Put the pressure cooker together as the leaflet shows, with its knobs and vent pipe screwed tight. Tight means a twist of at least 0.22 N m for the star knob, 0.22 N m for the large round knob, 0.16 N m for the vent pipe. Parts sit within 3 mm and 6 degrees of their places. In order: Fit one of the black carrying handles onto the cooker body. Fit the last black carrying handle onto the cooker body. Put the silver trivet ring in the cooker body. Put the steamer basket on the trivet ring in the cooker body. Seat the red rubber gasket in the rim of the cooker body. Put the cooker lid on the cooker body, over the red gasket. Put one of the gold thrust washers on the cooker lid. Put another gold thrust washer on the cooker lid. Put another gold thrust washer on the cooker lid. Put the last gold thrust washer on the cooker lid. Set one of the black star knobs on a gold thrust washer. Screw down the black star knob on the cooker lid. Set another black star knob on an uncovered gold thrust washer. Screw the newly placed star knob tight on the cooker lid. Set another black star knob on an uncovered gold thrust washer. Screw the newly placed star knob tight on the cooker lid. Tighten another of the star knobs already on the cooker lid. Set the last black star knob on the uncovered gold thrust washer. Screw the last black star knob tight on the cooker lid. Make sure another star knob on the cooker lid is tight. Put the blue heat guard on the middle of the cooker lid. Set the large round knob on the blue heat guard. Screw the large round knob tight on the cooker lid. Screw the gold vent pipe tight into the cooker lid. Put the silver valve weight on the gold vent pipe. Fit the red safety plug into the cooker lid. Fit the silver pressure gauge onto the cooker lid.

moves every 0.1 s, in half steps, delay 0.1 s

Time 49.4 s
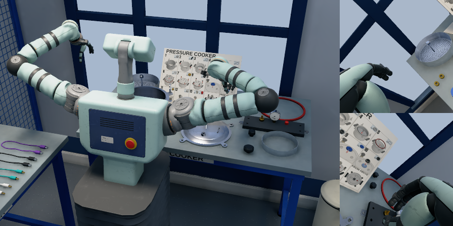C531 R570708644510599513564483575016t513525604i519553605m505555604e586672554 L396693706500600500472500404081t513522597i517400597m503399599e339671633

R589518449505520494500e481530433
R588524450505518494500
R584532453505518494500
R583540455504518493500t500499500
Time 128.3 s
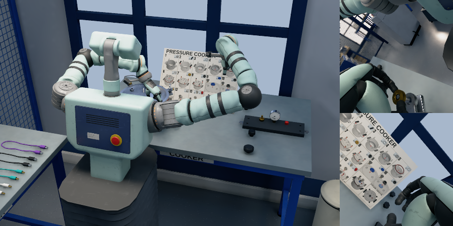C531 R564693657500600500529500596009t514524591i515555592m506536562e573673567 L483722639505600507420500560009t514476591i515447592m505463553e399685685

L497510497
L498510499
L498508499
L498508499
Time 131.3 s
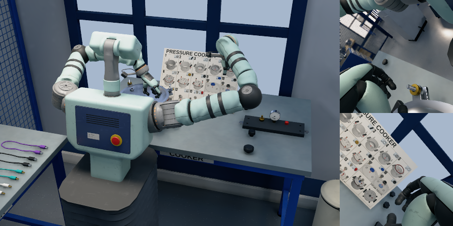C531 R564693657500600500529500596009t514524591i515555592m506536562e573673567 L479715646504600507414500551019t514483591i514439592m505463563e394680685

L451464586498474501500
L446474585498474501500
L444484584500472500500
L439492583501472502500
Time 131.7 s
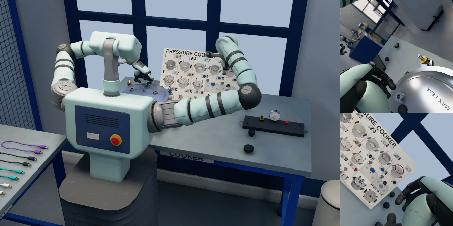C531 R564693658500600500529500596009t514524591i515555592m506536562e573673566 L468708665503600505405501532019t514483591i514439592m505463563e377678683

L434500580499474502500
L434508580498474501500
L434514580500472500500
L436518580501472502500
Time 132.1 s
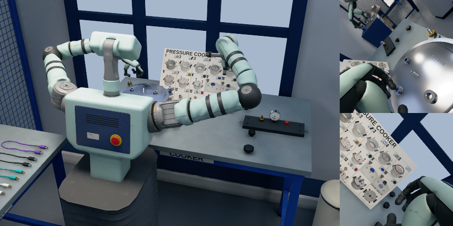C531 R564693657500600500529500596009t514524591i515555592m506536562e573673566 L454710684501600504401501512019t514483591i514439592m505463563e362680679

L438522577499474502500
L439528577498474501500
L439534575500472500500
L442542572500472500500
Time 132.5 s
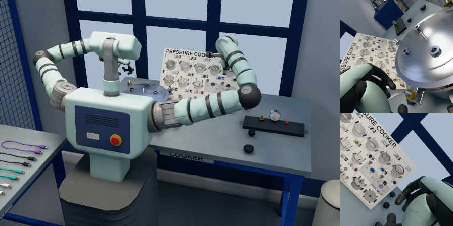C531 R563693657500600500529500596009t514524591i515555592m506536562e573673566 L441716701500600503400501491019t514483591i514439592m505463563e351683675

L445550569500474500500
L451560565500474500500
L453568560500472500500
L458574556500472500500
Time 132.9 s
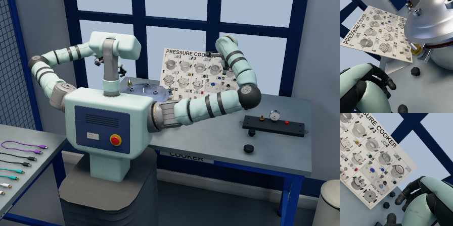C531 R563693658500600500529500596009t514524591i515555592m506536562e573673566 L429728717500600502404501471019t514483591i514439592m505463563e346688672

L464576553500472500500
L464576548500474500500e501528502
L468574545500476500500e506528505
L475558535500480500500
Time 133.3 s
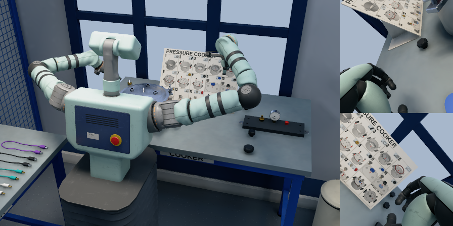C531 R563693658500600500529500596009t514524591i515555592m506536562e573673566 L421745729500600500412500452019t514483591i514439592m505463563e344695671

L484538524500486500500
L493518511502494499500
L498504501502498499500
hold
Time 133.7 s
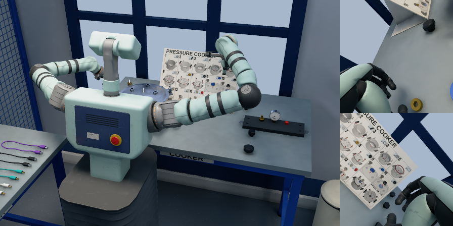C531 R563693658500600500529500596009t514524591i515555592m506536562e573673566 L418753734500600500416500445019t514483591i514439592m505463563e345699672

hold
hold
hold
L501514498
L501534498
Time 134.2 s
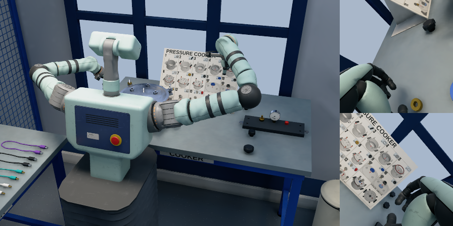C531 R563693658500600500529500596009t514524591i515555592m506536562e573673566 L418754733500600500417500445019t514483591i514439592m505463563e345699672

L500544500
L500548500
L499538498
L499526496t500497500i500503500
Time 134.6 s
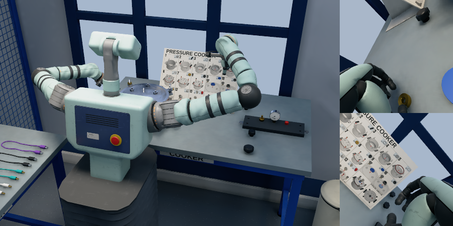C531 R563693658500600500529500596009t514524591i515555592m506536562e573673566 L418764734500600500417500445019t514483591i514439592m505463563e346704672

L499512498t501495500i501506500
L499502498
Li501505500
Lt500498500i500505500
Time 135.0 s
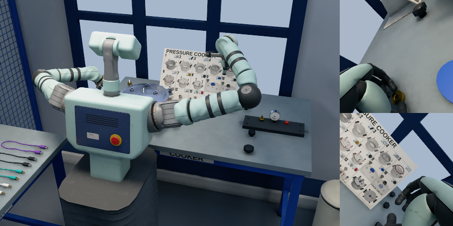C531 R563693657500600500529500596009t514524591i515555592m506536562e573673566 L418767734500600500417500445012t514479591i515444592m505463563e347706672

Lt500498500i500505500
Lt500501499i500501499
Lt500499498i500502498m500500499
Lt500496497i501504497m500500497
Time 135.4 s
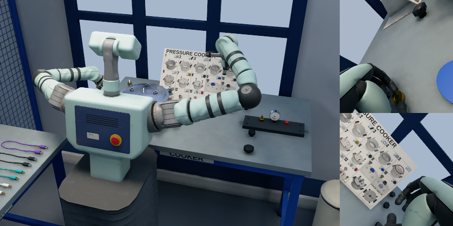C531 R563693658500600500529500596009t514524591i515555592m506536562e573673566 L418767733500600500417500445011t514479591i515447592m505463563e347706672

L499496498t500495498i501505498
L499482498t500495499i501506498m500500497
L499464498m500500497
L505448494500498500500
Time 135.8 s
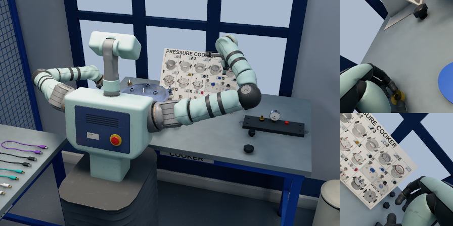C531 R563693658500600500529500596009t514524591i515555592m506536562e573673566 L418765734500600500417500445009t514477590i515447591m506463559e346706672

L514436490500494500500m500500497
L526424482501490502500
L540414473501486502500
L545408470501482502500m500500498
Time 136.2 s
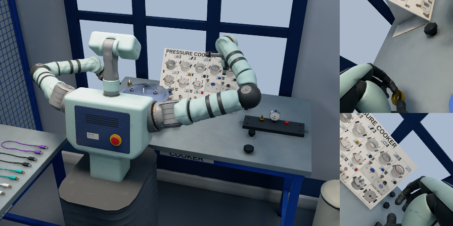C531 R563693658500600500529500596009t514524591i515555592m506536562e573673566 L422750731499600501420500440009t514477591i515447592m506463556e346699672

L549406469502480501500e522448512
L554410465502480501500
L561416461500480500500m500499498
L569426458500480500500
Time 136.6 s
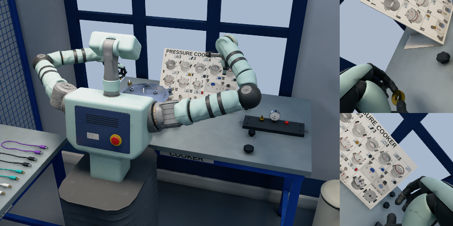C531 R563693657500600500529500596009t514524591i515555592m506536562e573673566 L434731724498600502430500429009t514477591i515447592m506463554e350688675

L576436454501482502500
L581450449501482502500
L586460445501482502500
L588470444502482501500
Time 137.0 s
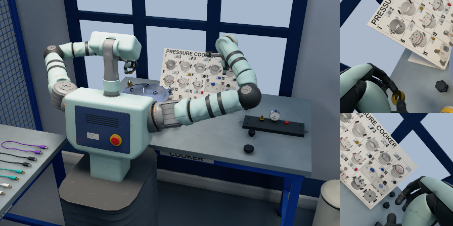C531 R563693658500600500529500596009t514524591i515555592m506536562e573673567 L451718714496600502441499419009t514477591i515447592m506462553e363679679

L590478444502482501500
L590486444500480500500
L590494444500480500500
L592500443502482501500
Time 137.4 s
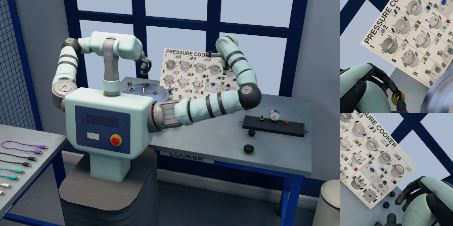C531 R564693657500600500529500596009t514524591i515555592m506536562e573673566 L472715702495600502454499411009t514477591i515447592m506462553e385670682

L590504444502482501500
L586508445502482499500
L581508449502484499500
L561506461500488500500
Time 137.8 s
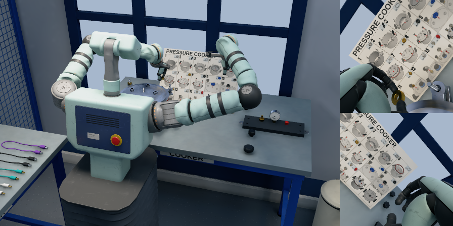C531 R564693657500600500529500596009t514524591i515555592m506536562e573673567 L492717690493600502466500406009t514477591i515447592m506462553e410665677

L536504475500492500500
L515502487
L501498496
hold
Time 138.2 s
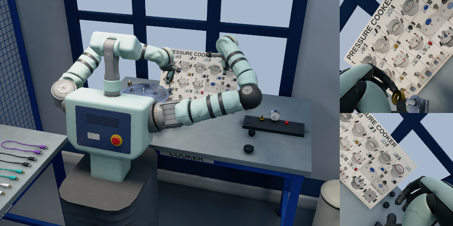C531 R564693657500600500529500596009t514524591i515555592m506536562e573673567 L500718685492600502472500404009t514477591i515447592m506462553e422664672

hold
hold
hold
L498500499
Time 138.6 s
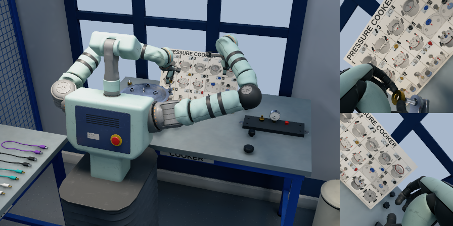C531 R564693657500600500529500596009t514524591i515555592m506536562e573673567 L500718685492600502471500404009t514477591i515447592m506462553e422664672

L497504497
L497506497
L499508496
L499508496
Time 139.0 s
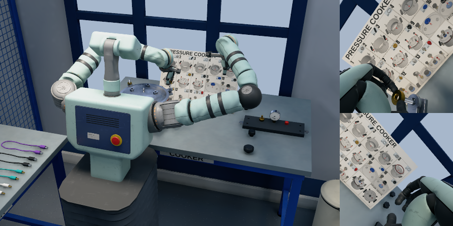C531 R564693657500600500529500596009t514524591i515555592m506536562e573673567 L500720685492600502471500404009t514477591i515447592m506462553e422665672

L498508499
L498508499
L498508499
L498508499
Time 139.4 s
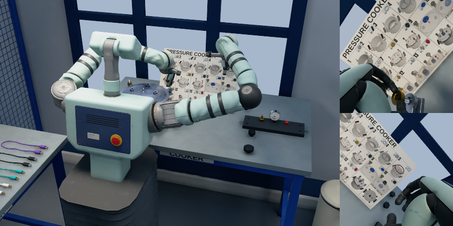C531 R564693657500600500529500596009t514524591i515555592m506536562e573673567 L500722685492600502471500404009t514477591i515447592m506462553e423666673

L497510497
L497508497
L498508499
L498508499
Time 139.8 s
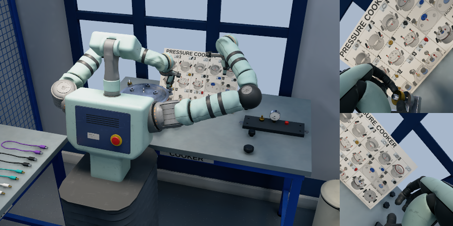C531 R564693657500600500529500596009t514524591i515555592m506536562e573673567 L500725685492600502471500404009t514477591i515447592m506462553e423667673

L498508499
L498508499
L497508497
L497506497
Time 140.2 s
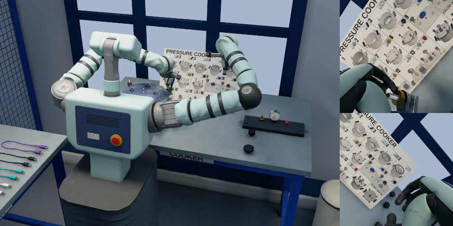C531 R564693657500600500529500596009t514524591i515555592m506536562e573673567 L500727685492600502471500404009t514477591i515447592m506462552e423669674

L498496499
hold
hold
hold
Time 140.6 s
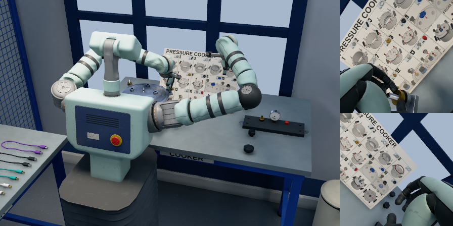C531 R564693657500600500529500596009t514524591i515555592m506536562e573673567 L500727685492600502471500404009t514477591i515447592m506462552e423669674

hold
hold
L499496496500496500500i501505498
L499496496500494500500t500499499i500502499
L498496499t500501500i500499500
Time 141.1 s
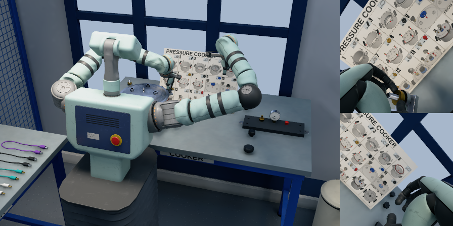C531 R564693658500600500529500596009t514524591i515555592m506536562e573673567 L500727685492600502473499404009t514477591i515447592m506462552e423668673

L498496499t500502500i500499500
Lt500502500i500498500
Lt500503500i500498500
Lt499505500i499495500m500500501
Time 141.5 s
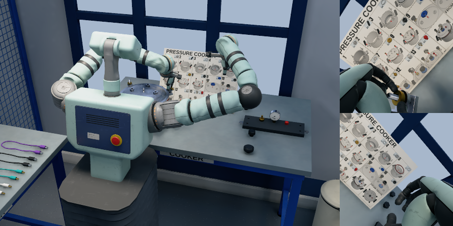C531 R564693657500600500529500596009t514524591i515555592m506536562e573673567 L500727685492600502474499403013t514479591i515445592m506462552e424668673

Lt499503500m500502504
Lt500501500m500501508
hold
R503500503500498500500 L498492499m500500506
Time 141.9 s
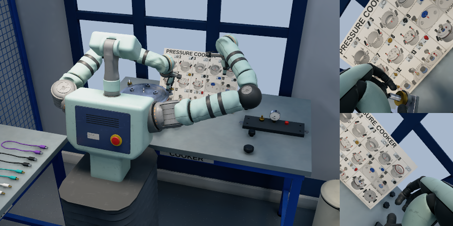C531 R563693657500600500529500596009t514524591i515555592m506536562e573673567 L500726685492600502474500403017t514482591i514440592m506464556e424668673

R514506512500494500500 L498478499m499500506
R533514526500488500500 L490462501m499499507
R552520543500482500500 L476452503m500500503
R564526554500478500500 L450454509m500500499
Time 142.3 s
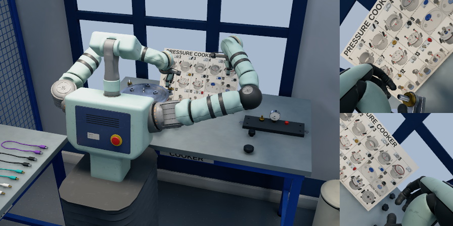C531 R569696662500600500523500597009t514524591i515555592m506536562e574675569 L499721685492600502474500403017t514482591i514440592m505463564e422665673

R568526559501476498500 L422464517499500498500m500500498
R568530559501476498500 L402472521499500498500
R567538557501476498500 L396474523
R567544555501476498500 L399472524498500501500
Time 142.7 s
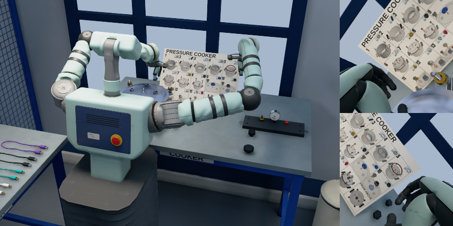C531 R585703675499600499504501600009t514524591i515555592m506536562e576685583 L482714689494600502473501404017t514482591i514440592m505463563e406660676

R566542553501476498500 L399468524498500499500
R555534544501480498500 L401466525
R536522531501486498500 L401464525500500500500
R517510516 L399466526e402514488
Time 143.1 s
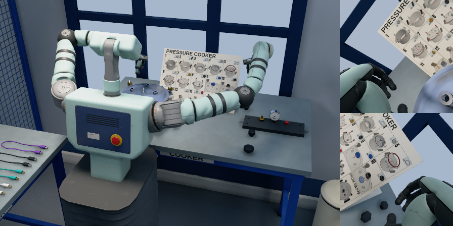C531 R599712686499600500488500599009t514524591i515555592m506536562e574692600 L460707695496600502473500404017t514482591i514440592m505463563e383658676

R504500505501498498500 L399468526498500501500
L400472528498500499500
L398478529
L398484529500500500500
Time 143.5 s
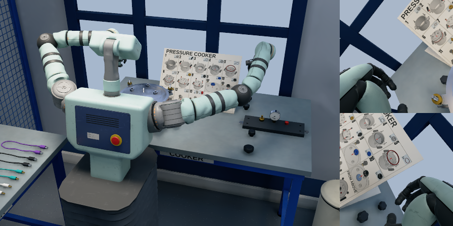C531 R600713688499600500485500599009t514524591i515555592m506536562e572693605 L439701701497600501473500404017t514482591i514440592m505463563e361661672

L398486528
L397488527500500500500
L396488523499502498500
L395486519
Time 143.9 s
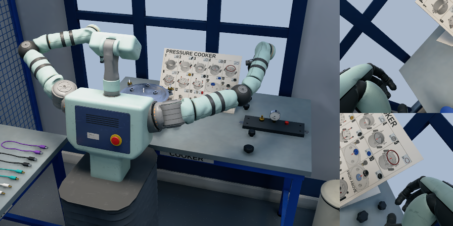C531 R600713688500600500485500599009t514524591i515555592m506536562e572693605 L416699708498600501472501404017t514482591i514440592m505463563e342666661

L396482515
R499496496 L399480511499500498500
L402480508
L418482506
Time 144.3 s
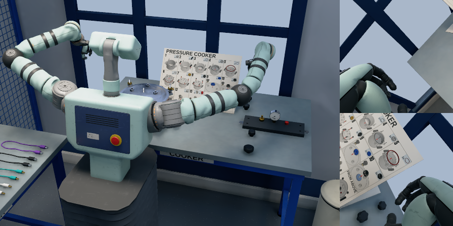C531 R600713687500600500486500599009t514524591i515555592m506536562e572693605 L394695711500600501471501404017t514482591i514440592m505463563e329669647

L442486503
L467490502
hold
hold
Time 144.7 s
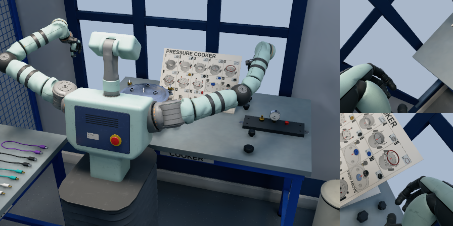C531 R600713687500600500486500599009t514524591i515555592m506536562e572693605 L383693712500600501471501404017t514482591i514440592m505463563e325670640

hold
L499498496
B499498502
B498492506
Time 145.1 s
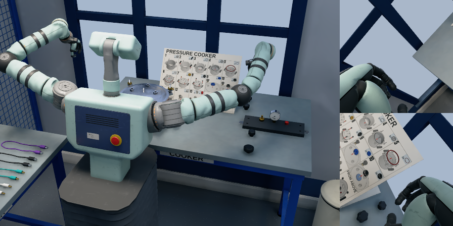C531 R600713688500600500485500599009t514524591i515555592m506536562e572693605 L383693712500600501471501404017t514482591i514440592m505463563e325670639

B495484512
L507494494500500500500 B493475520
B491467526
B489460532
